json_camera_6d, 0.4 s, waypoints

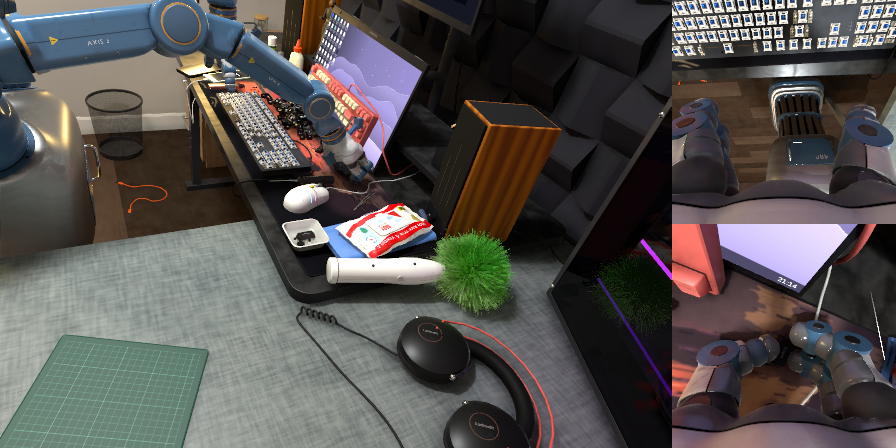R 43 -129 1117, 39 61 69, 67 33 -67, 8, tips 0 -16 108, 15 14 110, -15 15 110. L -270 -364 1078, -16 78 60, 43 60 -67, 115, tips 0 72 116, 15 -71 117, -15 -71 117. Camera 583, 16 -78 -60
{"right": {"position": [0.043, -0.129, 1.117], "rotation": [0.635, -0.720, 0.281, 0.666, 0.326, -0.670], "gripper": 0.008, "thumb": [0.000, -0.016, 0.108], "index": [0.015, 0.014, 0.110], "middle": [-0.015, 0.015, 0.110]}, "left": {"position": [-0.270, -0.364, 1.078], "rotation": [0.890, -0.149, 0.432, 0.427, 0.605, -0.672], "gripper": 0.115, "thumb": [0.000, 0.072, 0.116], "index": [0.015, -0.071, 0.117], "middle": [-0.015, -0.071, 0.117]}}

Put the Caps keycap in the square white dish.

{"right": {"position": [0.041, -0.130, 1.118], "rotation": [0.636, -0.717, 0.285, 0.668, 0.327, -0.669], "gripper": 0.001, "thumb": [0.000, -0.012, 0.107], "index": [0.015, 0.009, 0.110], "middle": [-0.015, 0.010, 0.110]}, "left": {"position": [-0.270, -0.364, 1.078], "rotation": [0.890, -0.149, 0.431, 0.427, 0.605, -0.672], "gripper": 0.115, "thumb": [0.000, 0.072, 0.116], "index": [0.015, -0.071, 0.117], "middle": [-0.015, -0.071, 0.117]}}
